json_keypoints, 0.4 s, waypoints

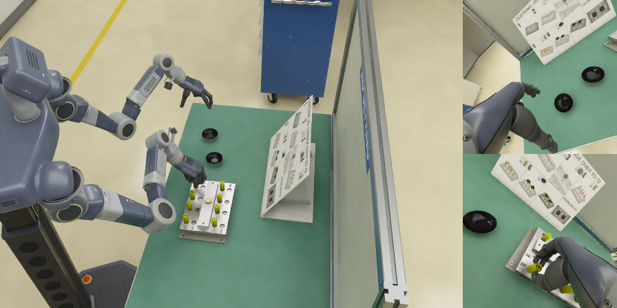R 483 60 68, 0 -1 -100, 90 -44 0, 14, tips 15 30 124, 24 60 126, 6 59 126, -10 40 66, -22 39 59. L 580 391 151, 0 0 -100, -94 34 0, 96, tips 15 12 123, 23 -106 124, 6 -106 125, -10 -40 66, -21 -39 60. Base. Camera 292 -1068 1394, 20 66 -72, 95 -31 -2
{"right": {"points": [483.3, 61.1, 187.6, 467.7, 68.0, 67.6, 498.4, 52.9, 67.6], "thumb": [14.8, 30.2, 124.1], "index": [24.0, 59.5, 125.6], "middle": [6.3, 59.2, 125.6], "ring": [-9.6, 39.9, 66.3], "little": [-21.7, 39.4, 59.3]}, "left": {"points": [580.2, 390.9, 271.1, 525.7, 410.5, 151.1, 634.8, 371.3, 151.1], "thumb": [15.1, 12.3, 123.0], "index": [23.2, -105.6, 124.3], "middle": [6.0, -106.2, 125.3], "ring": [-9.7, -39.7, 66.5], "little": [-21.0, -38.9, 60.1]}, "base": [0.0, 0.0, 0.000]}

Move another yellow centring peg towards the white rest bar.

{"right": {"points": [483.4, 61.1, 189.4, 474.4, 64.9, 69.4, 492.3, 56.0, 69.4], "thumb": [15.7, 37.9, 122.4], "index": [23.9, 57.4, 125.4], "middle": [6.4, 55.1, 124.1], "ring": [-9.6, 39.9, 63.2], "little": [-20.6, 39.4, 56.3]}, "left": {"points": [580.4, 391.3, 271.0, 525.5, 409.7, 150.9, 635.3, 372.3, 151.0], "thumb": [15.0, 12.0, 123.1], "index": [22.6, -105.7, 124.2], "middle": [5.5, -106.2, 125.3], "ring": [-9.8, -39.8, 66.2], "little": [-21.4, -39.1, 60.7]}, "base": [0.1, 0.0, -0.001]}
